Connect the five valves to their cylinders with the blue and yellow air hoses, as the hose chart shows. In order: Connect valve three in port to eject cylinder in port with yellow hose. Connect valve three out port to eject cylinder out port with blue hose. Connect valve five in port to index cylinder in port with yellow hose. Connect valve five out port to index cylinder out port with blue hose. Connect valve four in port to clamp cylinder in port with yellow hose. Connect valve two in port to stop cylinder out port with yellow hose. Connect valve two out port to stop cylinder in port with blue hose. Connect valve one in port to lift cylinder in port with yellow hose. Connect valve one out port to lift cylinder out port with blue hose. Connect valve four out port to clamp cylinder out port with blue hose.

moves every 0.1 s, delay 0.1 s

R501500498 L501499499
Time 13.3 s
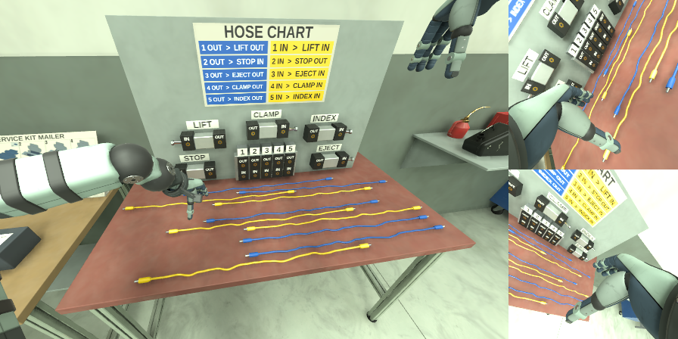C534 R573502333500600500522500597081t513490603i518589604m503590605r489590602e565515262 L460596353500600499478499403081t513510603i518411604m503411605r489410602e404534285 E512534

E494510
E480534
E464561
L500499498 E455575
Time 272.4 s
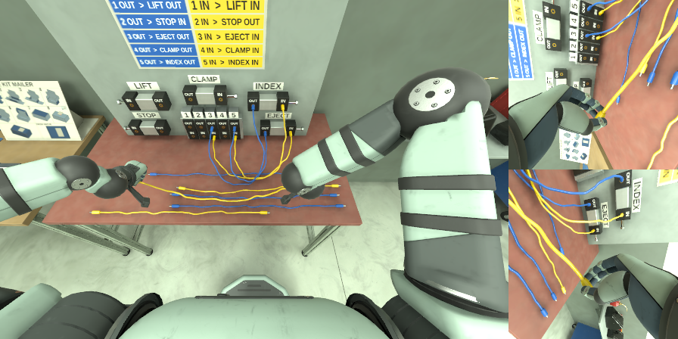C554 R550627335551586508491496599009t512530604i520551605m505550605r492536547e555529300 L407628336451586511476499403008t512473605i521453606m505453606r492464546e383549266 E500554

R459490483499483501500e477487490 L551489497499515499500
R458490483499483501500 L553488497500516499500
R459489483499483501500 L554488497499516499500
R460490483498483500500 L551489497499516499500
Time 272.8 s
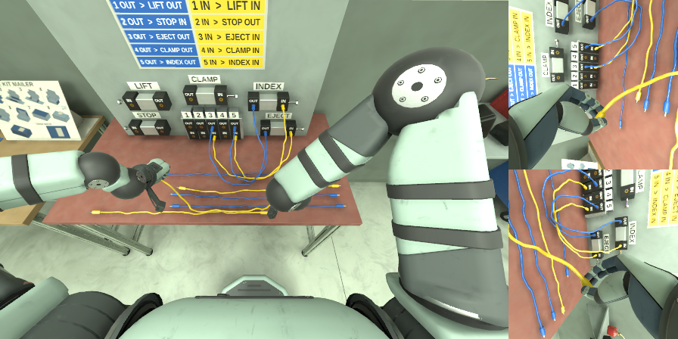C554 R533624329547586518469497595009t512530604i520551605m505550605r492536547e547525297 L427624336455587520457498410008t512474605i521453606m505453606r492464546e389542274 E500554

R463491485498482501500 L546490497499515499500
R466491486499482501500 L541491498500515499500
R472492488499482501500 L536492498500515499500e508498508
R476493489499482501500 L531493498499514499500e504501506
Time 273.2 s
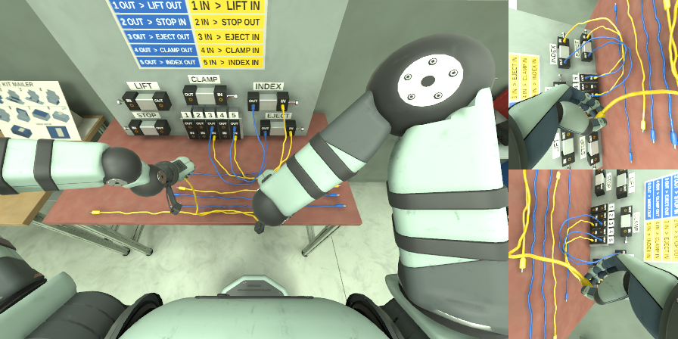C554 R516620323540587528444499583009t512530604i520551605m505550605r492536547e542521293 L447620335462588529437498423008t512474605i521453606m505453606r492464546e398535281 E500554

R480494491499483501500 L526494498499513499500
R484495492499484501500e518504505 L522495498500511500500
R487496494499488501500e517505506 L518496498500509500500
R492498495499492500500 L513497499500506499500
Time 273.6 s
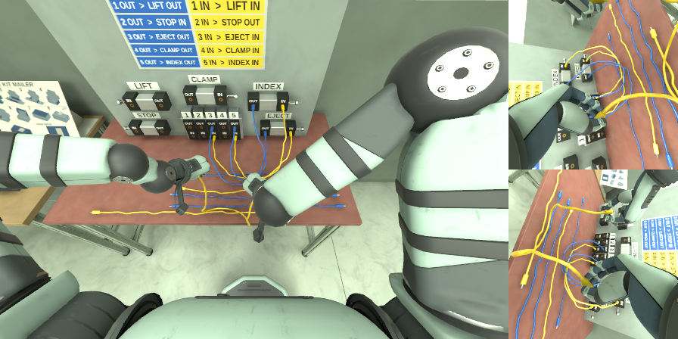C554 R506617320531588536424499566009t512530604i520551605m505550605r492536547e548521294 L459617335469588535423498437008t512474605i521454606m505453606r492464546e400534284 E500554

R496499497500495500500 L506498499500503499500
R499499498
hold
hold
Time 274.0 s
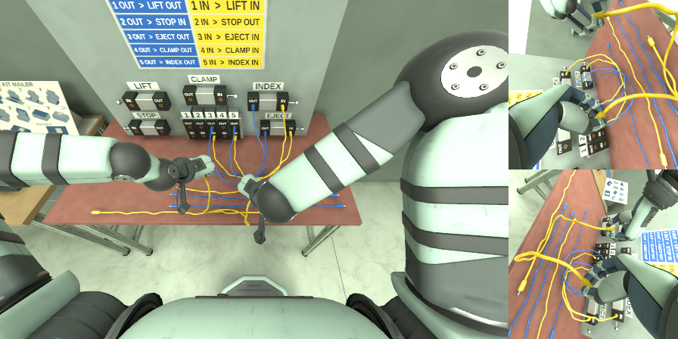C554 R503617319528588539419500559009t512530604i520551605m505550605r492536547e551521294 L462617335472589537419498441008t512474605i521454606m505453606r492464546e400535284 E500554

hold
hold
R501500499
L501500499
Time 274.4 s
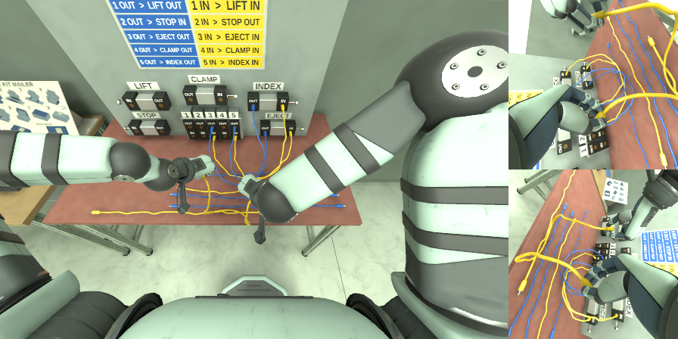C554 R503617319528588538419500559009t512530604i520551605m505550605r492536547e550521294 L462617335472589537419498441008t512474605i521454606m505453606r492464546e400535284 E500554

R501500499
hold
Lt504482494
hold
hold
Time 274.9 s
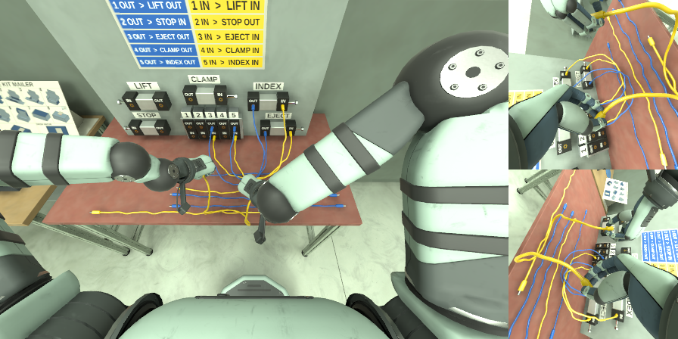C554 R503617319528588538419500559009t512530604i520551605m505550605r492536547e551522295 L462617335472589537419498441008t512474605i521454606m505453606r492464546e400535284 E500554

B503501500
B510504500
B520509500
B530513500
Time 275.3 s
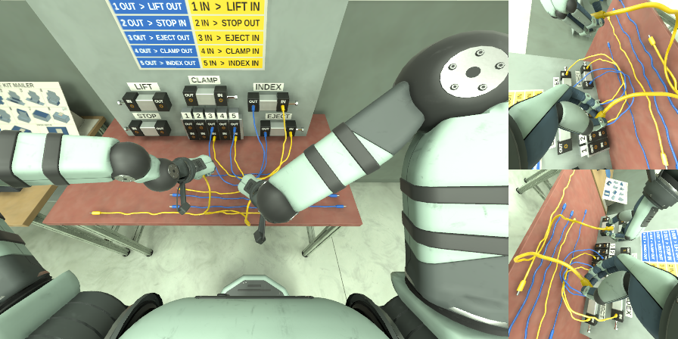C554 R503617320528588539419499559009t512530604i520551605m505550605r492536547e549522298 L462616336472588537419499441008t513474605i521453606m505453606r492464546e399535287 E500554

B539516499
R498501503499500500500 B544518499
B547519500
B548520500
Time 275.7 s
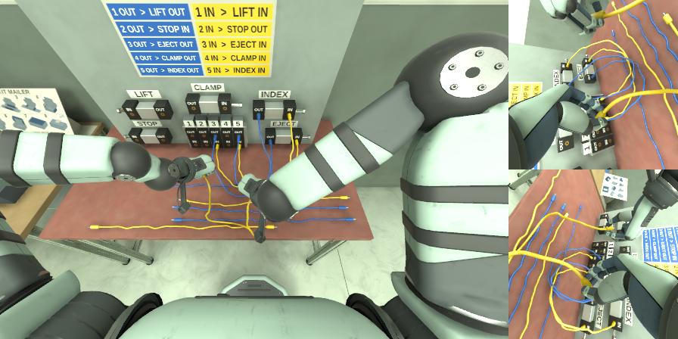C554 R503617320528588538419500559009t512530604i520551605m505550605r492536547e551522295 L462617335472589537419498441008t513474605i521453606m505453606r492464546e400535284 E500554

B547520499
B544518499
B538515500
B530513500
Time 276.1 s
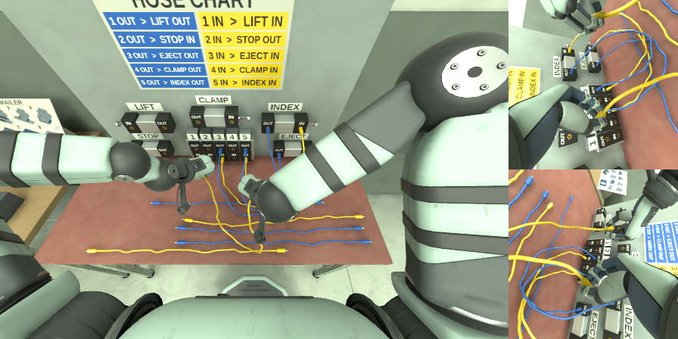C554 R503617319528588538419500559009t511530604i520551605m505550605r492536547e551521296 L462617334472589537419499441008t513474605i521453606m505453606r492464546e400535285 E500554

B521509499
Lt502481494 B511505500
hold
hold
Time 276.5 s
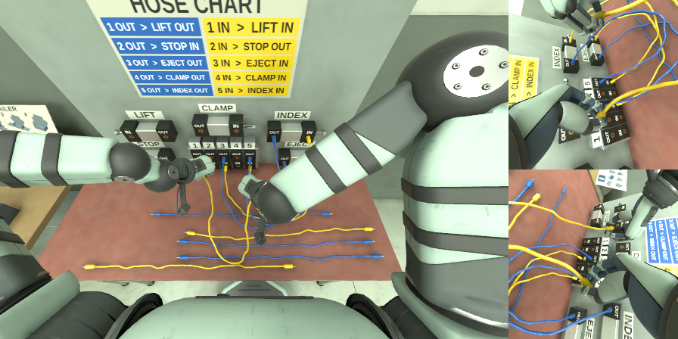C555 R504617318528588538419500559009t511530604i520551605m505550605r492536547e551521292 L462617334472589537419498441008t513474605i521453606m505453606r492464546e401534282 E500554

hold
hold
hold
hold
